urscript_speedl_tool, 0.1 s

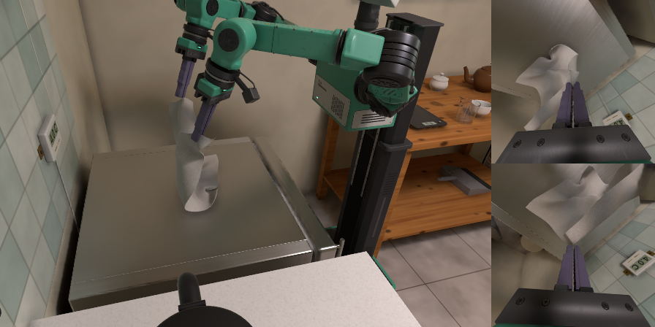R -166 364 889, -28 93 -25, -45 -36 -82, 2. L -97 379 684, -35 94 4, -48 -15 -86, 2. Camera 598, 1 55 83, 100 -2 0

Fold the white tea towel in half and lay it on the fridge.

speedl(in_tool([0.055, 0.035, -0.178, -0.07, 0.03, 0.03]), a=5) # right
rq_move(238) # right
speedl(in_tool([0.022, 0.004, -0.174, -0.05, 0.31, 0.04]), a=5) # left
rq_move(253) # left
